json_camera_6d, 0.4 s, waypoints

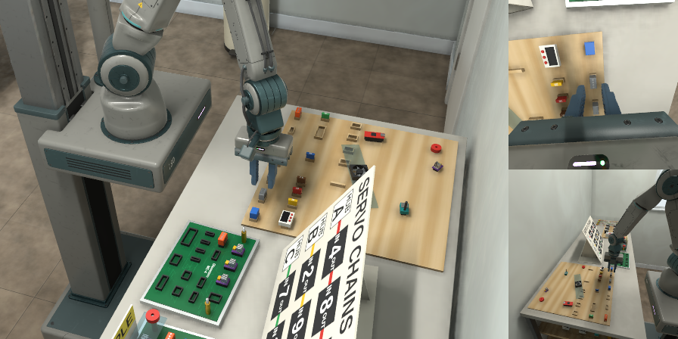R 19 23 1349, -1 74 67, -95 -20 22, 26. Base. Camera 1835, 0 -74 -67
{"arm": {"position": [0.019, 0.023, 1.349], "rotation": [-0.300, 0.638, -0.709, -0.954, -0.205, 0.219], "gripper": 0.026}, "base": [0.000, 0.000, 0.000]}

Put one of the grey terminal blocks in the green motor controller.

{"arm": {"position": [0.019, 0.048, 1.370], "rotation": [-0.300, 0.640, -0.708, -0.954, -0.203, 0.220], "gripper": 0.026}, "base": [0.000, 0.000, 0.000]}
